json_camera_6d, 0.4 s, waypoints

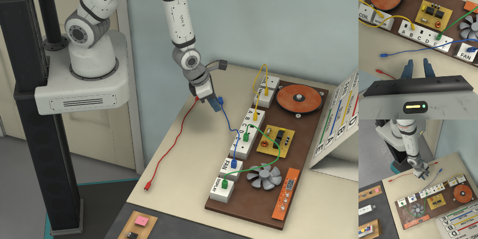R 119 -50 1941, 44 63 64, 9 68 -73, 27. Base. Camera 1399, -4 -75 -66
{"arm": {"position": [0.119, -0.050, 1.941], "rotation": [0.894, -0.377, -0.240, 0.092, 0.681, -0.727], "gripper": 0.027}, "base": [0.000, 0.000, 0.000]}

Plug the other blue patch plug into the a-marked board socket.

{"arm": {"position": [0.126, -0.074, 1.996], "rotation": [0.739, -0.673, 0.020, 0.556, 0.593, -0.582], "gripper": 0.027}, "base": [0.000, 0.000, 0.000]}
